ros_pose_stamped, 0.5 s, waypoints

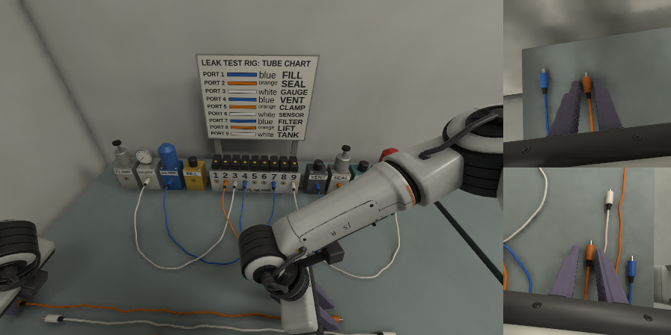R 312 -155 19, -3 -55 -84, -100 5 0, 24. L 337 492 18, 3 54 -84, 100 -4 0, 20. Base. Head 0 38. Camera 156 0 516, 79 0 -62, 0 -100 0
right_pose: {position: {x: 0.3124, y: -0.1551, z: 0.0186}, orientation: {x: 0.660, y: -0.695, z: 0.197, w: 0.207}}
right_gripper: {position: 0.0241}
left_pose: {position: {x: 0.3368, y: 0.4923, z: 0.0175}, orientation: {x: -0.692, y: -0.664, z: -0.205, w: 0.194}}
left_gripper: {position: 0.0204}
base: {forward: 0.0000, left: 0.0000, turn_left: 0.000}
head: {pan: -0.001, tilt: 0.665}

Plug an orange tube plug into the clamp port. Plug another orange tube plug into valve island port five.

right_pose: {position: {x: 0.3124, y: -0.1531, z: 0.0266}, orientation: {x: 0.663, y: -0.692, z: 0.198, w: 0.205}}
right_gripper: {position: 0.0001}
left_pose: {position: {x: 0.3367, y: 0.4903, z: 0.0255}, orientation: {x: -0.693, y: -0.664, z: -0.205, w: 0.194}}
left_gripper: {position: 0.0001}
head: {pan: 0.001, tilt: 0.665}
